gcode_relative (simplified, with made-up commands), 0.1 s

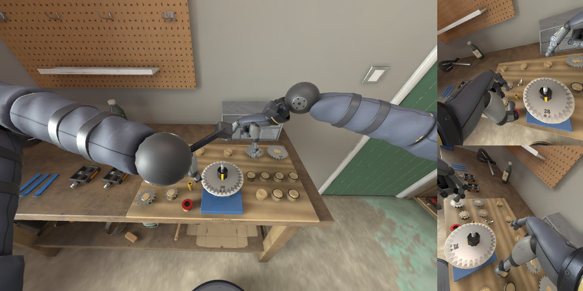R 511 -60 215, -16 20 -97, 71 70 3, 96, tips 15 -11 123, 24 106 124, 6 104 126, -10 40 66, -21 39 60. L 401 81 214, 16 -21 -97, -86 -50 -4, 16, tips 17 -25 106, 17 -69 108, 6 -44 75, -10 -40 66, -22 -39 60. Base. Camera 134 3 542, 75 3 -66, 3 -100 0

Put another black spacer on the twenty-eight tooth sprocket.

T1 G91 G1 X0.4 Y-2.2 Z-4.3 A0.0 B0.0 C0.0 S88.8
T1 M100 (thumb) 0.6 12.6 0.5
T1 M100 (index) -0.5 -11.1 1.0
T1 M100 (middle) 0.3 -10.7 0.0
T2 G91 G1 X2.0 Y1.9 Z0.8 A0.0 B0.0 C-1.5 S15.9
